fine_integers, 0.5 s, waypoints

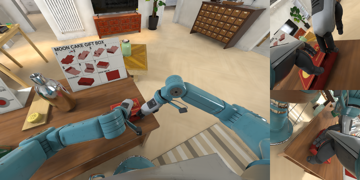R 368 -119 822, 15 -10 -98, -17 98 -12, 51, tips 16 14 124, 21 80 125, 4 80 125. L 395 -20 823, 11 -4 -99, -93 35 -12, 59, tips 15 -10 124, 21 -83 125, 4 -84 125. Base. Camera 173 -13 1282, 63 -11 -77, -17 -99 0
36847,-11898,82209,-2687,29821,-1666,5136,1554,1385,12410,2109,8011,12544,394,8030,12494,39517,-1957,82342,-17514,25220,-1510,5860,1546,-1002,12408,2135,-8342,12517,426,-8381,12520,0,0,0

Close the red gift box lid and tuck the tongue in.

36881,-12057,81658,-2556,29879,-1933,5529,1547,1430,12475,2089,8088,12524,379,8784,12710,38276,-1296,82196,-17517,25765,-667,5810,1518,-971,12471,2136,-8342,12518,426,-8282,12521,26,30,-6
